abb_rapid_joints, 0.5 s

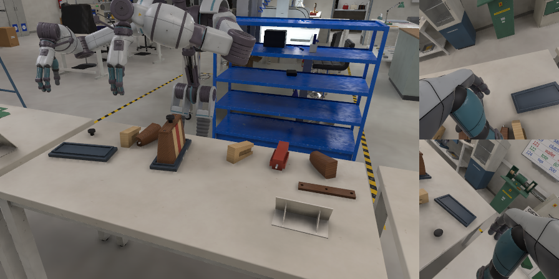R joints 31 67 -6 118 68 -74 9, 606 -419 232, 0 -1 -100, 94 34 -1, 82, tips 21 8 153, 30 112 155, 6 108 154. L joints 96 31 -68 100 68 -104 88, 702 37 317, -29 -21 -93, -86 -38 35, 94, tips 22 -1 153, 30 -115 155, 6 -115 154. Torso joints 529. Base. Camera 1639 748 627, -84 -31 -44, -35 94 1
T_ROB_R: MoveAbsJ [31.2,66.7,-5.6,117.5,68.3,-73.6,8.7], vmax, fine, tool0;
T_ROB_R: g_MoveTo 81.9;
T_ROB_R: Set_thumb [21.4,8.1,153.3];
T_ROB_R: Set_index [29.7,112.5,154.7];
T_ROB_R: Set_middle [5.8,108.2,154.4];
T_ROB_L: MoveAbsJ [96.0,31.3,-68.4,100.4,67.5,-103.8,88.0], vmax, fine, tool0;
T_ROB_L: g_MoveTo 93.9;
T_ROB_L: Set_thumb [21.7,-1.0,153.3];
T_ROB_L: Set_index [29.7,-115.5,154.9];
T_ROB_L: Set_middle [5.9,-115.3,154.4];
Set_torso [528.7];
Set_base [0.0,0.0,0.0];

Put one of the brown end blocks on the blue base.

T_ROB_R: MoveAbsJ [40.4,56.3,-18.6,122.1,66.9,-76.8,1.7], vmax, fine, tool0;
T_ROB_R: g_MoveTo 67.2;
T_ROB_R: Set_thumb [21.5,13.5,153.2];
T_ROB_R: Set_index [29.6,101.9,154.7];
T_ROB_R: Set_middle [5.8,100.9,154.5];
T_ROB_L: MoveAbsJ [104.7,26.1,-76.1,85.1,85.0,-102.9,101.3], vmax, fine, tool0;
T_ROB_L: Set_thumb [21.7,-1.1,153.7];
T_ROB_L: Set_index [29.7,-115.4,154.7];
T_ROB_L: Set_middle [5.9,-115.7,154.4];
Set_base [-0.2,0.2,0.0];
